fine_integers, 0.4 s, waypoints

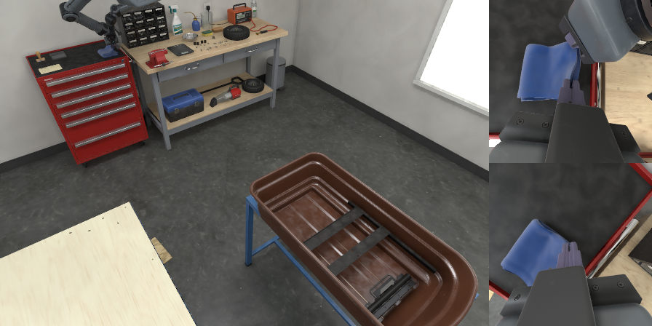R 574 -50 1033, 41 11 -91, 46 -88 10, 2. L 480 -12 1033, 59 -32 -74, -42 -91 5, 4. Base. Camera -1779 1496 2049, 40 -62 -68, -84 -55 0
57359,-4957,103297,-29657,-7628,-6758,212,48024,-1225,103314,26955,-5653,10238,441,0,0,0

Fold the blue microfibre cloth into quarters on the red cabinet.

57503,-5007,103854,-29665,-7632,-6742,82,48014,-1539,103909,26960,-5657,10241,39,3,-1,1
